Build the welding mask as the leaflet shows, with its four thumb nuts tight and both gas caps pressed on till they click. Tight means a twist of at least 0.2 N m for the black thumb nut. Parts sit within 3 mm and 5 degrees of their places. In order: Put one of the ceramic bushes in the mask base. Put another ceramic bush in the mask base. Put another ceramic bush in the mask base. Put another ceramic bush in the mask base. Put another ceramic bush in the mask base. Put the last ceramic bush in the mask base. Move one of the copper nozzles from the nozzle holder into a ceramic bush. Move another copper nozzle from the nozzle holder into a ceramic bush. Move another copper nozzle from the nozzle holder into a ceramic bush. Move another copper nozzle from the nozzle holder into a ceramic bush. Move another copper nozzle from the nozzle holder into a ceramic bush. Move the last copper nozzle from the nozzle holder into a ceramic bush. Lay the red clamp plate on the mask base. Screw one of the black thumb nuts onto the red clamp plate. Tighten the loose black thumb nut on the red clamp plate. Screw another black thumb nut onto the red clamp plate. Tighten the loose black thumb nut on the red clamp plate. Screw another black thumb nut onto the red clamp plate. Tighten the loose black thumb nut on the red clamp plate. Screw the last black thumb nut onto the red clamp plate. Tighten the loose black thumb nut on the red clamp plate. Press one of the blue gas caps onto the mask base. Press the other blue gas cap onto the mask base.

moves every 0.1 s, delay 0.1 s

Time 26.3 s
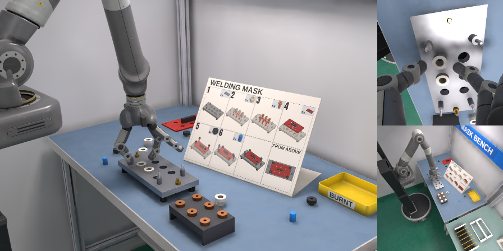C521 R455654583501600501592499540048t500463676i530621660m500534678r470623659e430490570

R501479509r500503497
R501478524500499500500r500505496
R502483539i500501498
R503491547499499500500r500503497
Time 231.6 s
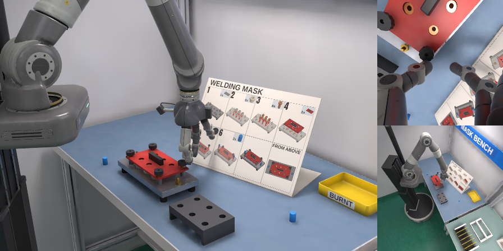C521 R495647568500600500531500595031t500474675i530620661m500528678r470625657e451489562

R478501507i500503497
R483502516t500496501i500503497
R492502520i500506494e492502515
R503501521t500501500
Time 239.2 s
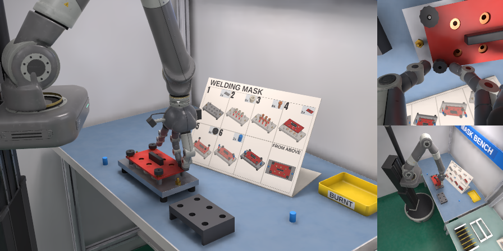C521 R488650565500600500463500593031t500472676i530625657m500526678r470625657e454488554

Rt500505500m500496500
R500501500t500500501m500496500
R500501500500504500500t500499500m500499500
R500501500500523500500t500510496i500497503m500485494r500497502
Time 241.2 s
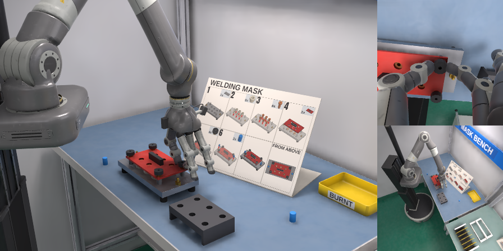C521 R488650564500600500560500420019t500478675i530598675m500520677r470595676e439499586

hold
hold
hold
R500499499
hold
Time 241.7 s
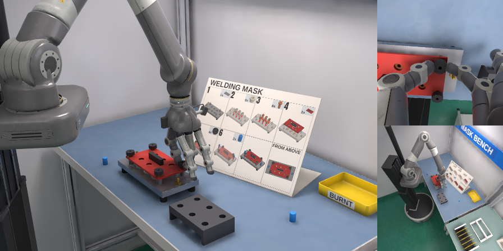C521 R488650564500600500559500419019t500478675i530596676m500520677r470594676e438499587

hold
R500499499501520500500
R500499499501536500500
R500498499500526500500
hold
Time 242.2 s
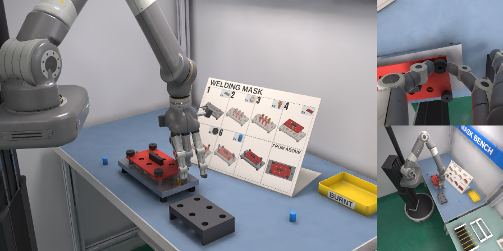C521 R488650564500600500531500405019t500478675i530596676m500520677r470594676e437501590

R500499499500502500500
hold
R500499499500504500500
R500499499500521500500
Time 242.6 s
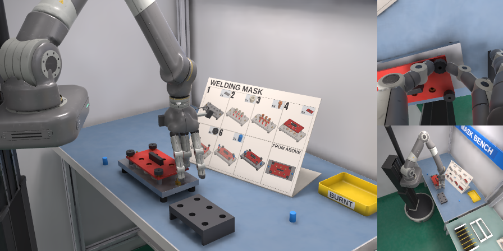C521 R488650564500600500528500404019t500478675i530596676m500520677r470594676e436501591

R500499499500535500500
R500499499500526500500
hold
hold
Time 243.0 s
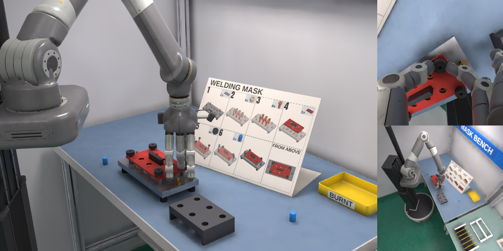C521 R488650564500600500494500400019t500478675i530596676m500520677r470594676e434504594

R500498499t500521491m500470486
Rt500507498m500489497
R500498499t500499500m500501500
R500497499t500498500m500502500
R500496500t500498499m500503499
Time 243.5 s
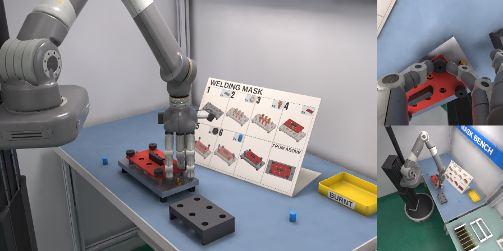C521 R488650564500600500494500400021t500476676i530596676m500521678r470594676e434504594

R500494500t500497499m500504499
R500493500t500495500i500514492m500505500r500513493
R500492499t500496501i500517490r500517491
R500495500i500516490m500503501r500522488
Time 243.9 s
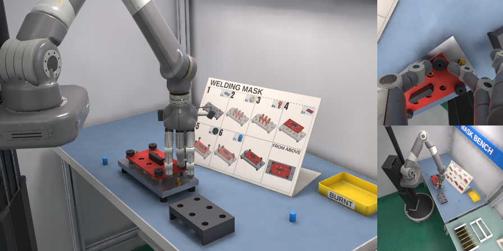C521 R488648564500600500493500400029t500472675i530598675m500525677r470596675e432502594

Ri500516489m500502501r500515491
R500500500t500499500i500513490r500512491
Rr500507494
R501499499t500501500i500504496m500499500r500507494
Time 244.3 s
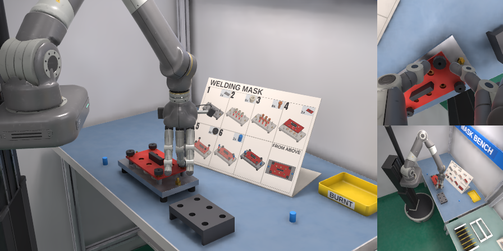C521 R488646564500600500493500400034t500470676i530621661m500528678r470618663e432502593

R508492494t500501500i500505496r500505496
R517487487500499500500r500503497
R529491477500498500500i500504496e521504491
R539497469500497500500i500501499e534511489
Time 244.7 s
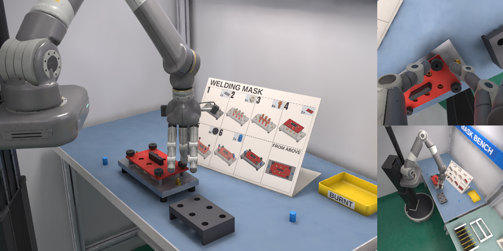C521 R492643562500600500494500400033t500470676i530624658m500527678r470623658e433501592

R544500466e539514485
R544500466500498500500e538514483
R543500466500497500500e537515481
R543500466500497499500e535516479
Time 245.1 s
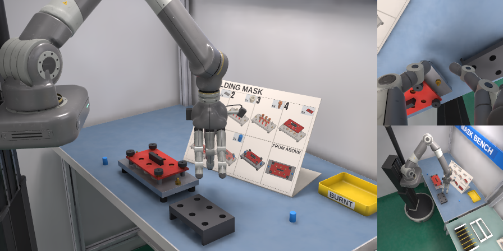C521 R511643548500600500498500400033t500471676i530625657m500527678r470624657e449506586

R543500466500497499500e533516478
R543499466e532517477
R544499466500498499500e531519475
R544501466500497499500e530520473
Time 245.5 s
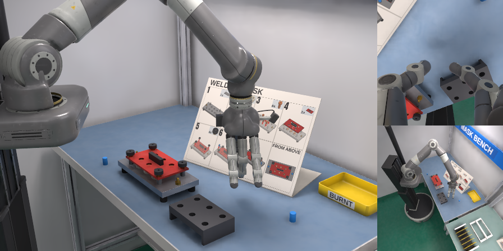C521 R531643534499600500502500400033t500471676i530625657m500527678r470624657e465514577

R543503466500497499500e529523472
R542507467500497499500
R538518470500498499500
R533528475500498499500
